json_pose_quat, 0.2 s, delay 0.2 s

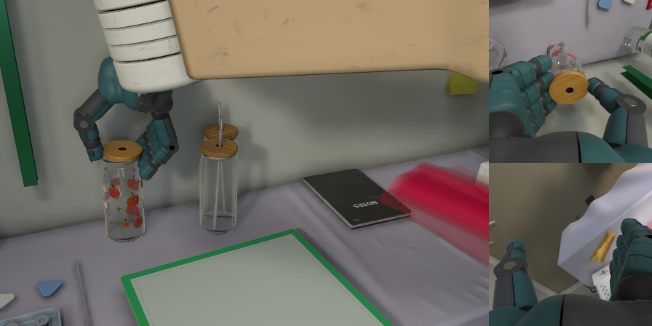R 661 -241 227, 0 0 -100, 0 100 0, 156, tips 0 -96 181, 43 93 184, 14 93 184, -14 93 184, -43 93 184. L 342 835 177, -5 27 -96, -62 74 24, 55, tips 0 41 180, 43 -40 183, 14 -40 183, -14 -40 183, -43 -40 183. Camera -267 387 526, 84 30 -45, 36 -93 4
{"right": {"position": [0.661, -0.241, 0.227], "rotation": [0.001, 0.000, -1.000, 0.001], "gripper": 0.156, "thumb": [0.000, -0.096, 0.181], "index": [0.043, 0.093, 0.184], "middle": [0.014, 0.093, 0.184], "ring": [-0.014, 0.093, 0.184], "little": [-0.043, 0.093, 0.184]}, "left": {"position": [0.342, 0.835, 0.177], "rotation": [0.024, -0.330, 0.934, 0.137], "gripper": 0.055, "thumb": [0.000, 0.041, 0.180], "index": [0.043, -0.040, 0.183], "middle": [0.014, -0.040, 0.183], "ring": [-0.014, -0.040, 0.183], "little": [-0.043, -0.040, 0.183]}}

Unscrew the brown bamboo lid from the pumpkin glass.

{"right": {"position": [0.662, -0.240, 0.227]}, "left": {"position": [0.341, 0.838, 0.176], "rotation": [0.023, -0.330, 0.934, 0.138], "gripper": 0.057, "thumb": [0.000, 0.042, 0.180], "index": [0.043, -0.041, 0.183], "middle": [0.014, -0.041, 0.183], "ring": [-0.014, -0.041, 0.183], "little": [-0.043, -0.041, 0.183]}}
